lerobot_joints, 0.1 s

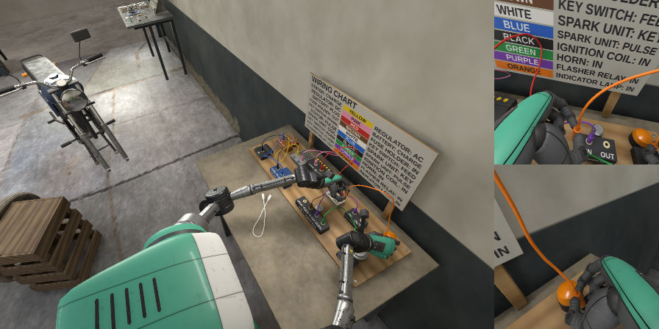R joints 82 -9 -81 40 12 -62 136, 757 71 62, 61 38 -69, 58 -81 7, 0, tips 19 35 106, 19 56 107, 7 45 63, -10 43 56, -22 42 51. L joints 59 46 -36 87 52 -53 68, 700 244 137, 33 -61 -72, -88 -47 0, 2, tips 19 -34 107, 19 -56 108, 7 -45 63, -10 -42 56, -22 -42 51. Torso joints 209. Base. Camera 167 -188 984, 21 66 -72, 92 -39 -8
{"right_j1.pos": 82.4, "right_j2.pos": -8.6, "right_j3.pos": -81.1, "right_j4.pos": 39.9, "right_j5.pos": 12.3, "right_j6.pos": -62.0, "right_j7.pos": 136.1, "right_grip.pos": 0, "right_thumb_x.pos": 19.1, "right_thumb_y.pos": 35.2, "right_thumb_z.pos": 105.9, "right_index_x.pos": 19.1, "right_index_y.pos": 55.9, "right_index_z.pos": 107.0, "right_middle_x.pos": 6.7, "right_middle_y.pos": 44.8, "right_middle_z.pos": 62.8, "right_ring_x.pos": -10.0, "right_ring_y.pos": 43.5, "right_ring_z.pos": 55.6, "right_little_x.pos": -21.8, "right_little_y.pos": 41.9, "right_little_z.pos": 51.2, "left_j1.pos": 58.5, "left_j2.pos": 46.2, "left_j3.pos": -35.9, "left_j4.pos": 86.7, "left_j5.pos": 51.9, "left_j6.pos": -53.4, "left_j7.pos": 67.8, "left_grip.pos": 2, "left_thumb_x.pos": 18.9, "left_thumb_y.pos": -34.1, "left_thumb_z.pos": 106.7, "left_index_x.pos": 18.7, "left_index_y.pos": -56.4, "left_index_z.pos": 108.4, "left_middle_x.pos": 6.6, "left_middle_y.pos": -45.5, "left_middle_z.pos": 62.5, "left_ring_x.pos": -9.9, "left_ring_y.pos": -42.4, "left_ring_z.pos": 56.1, "left_little_x.pos": -21.7, "left_little_y.pos": -41.5, "left_little_z.pos": 50.8, "t1.pos": 208.6, "forward.pos": 0.0, "left.pos": 0.0, "turn_left.pos": 0.0}

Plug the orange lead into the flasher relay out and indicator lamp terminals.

{"right_j1.pos": 82.3, "right_j2.pos": -9.7, "right_j3.pos": -82.1, "right_j4.pos": 37.6, "right_j5.pos": 12.2, "right_j6.pos": -60.6, "right_j7.pos": 136.9, "right_grip.pos": 0, "right_thumb_x.pos": 20.5, "right_thumb_y.pos": 51.6, "right_thumb_z.pos": 97.1, "right_index_x.pos": 22.8, "right_index_y.pos": 38.7, "right_index_z.pos": 94.2, "right_middle_x.pos": 6.7, "right_middle_y.pos": 44.9, "right_middle_z.pos": 62.8, "right_ring_x.pos": -10.1, "right_ring_y.pos": 43.7, "right_ring_z.pos": 55.4, "right_little_x.pos": -21.4, "right_little_y.pos": 41.9, "right_little_z.pos": 51.2, "left_j1.pos": 58.5, "left_j2.pos": 46.2, "left_j3.pos": -36.0, "left_j4.pos": 86.7, "left_j5.pos": 51.9, "left_j6.pos": -53.3, "left_j7.pos": 67.7, "left_grip.pos": 0, "left_thumb_x.pos": 18.9, "left_thumb_y.pos": -52.0, "left_thumb_z.pos": 96.7, "left_index_x.pos": 22.7, "left_index_y.pos": -37.9, "left_index_z.pos": 94.5, "left_middle_x.pos": 6.6, "left_middle_y.pos": -45.5, "left_middle_z.pos": 62.6, "left_ring_x.pos": -10.0, "left_ring_y.pos": -42.6, "left_ring_z.pos": 56.1, "left_little_x.pos": -21.1, "left_little_y.pos": -41.1, "left_little_z.pos": 51.0, "t1.pos": 208.8, "forward.pos": 0.0, "left.pos": -0.1, "turn_left.pos": 0.0}
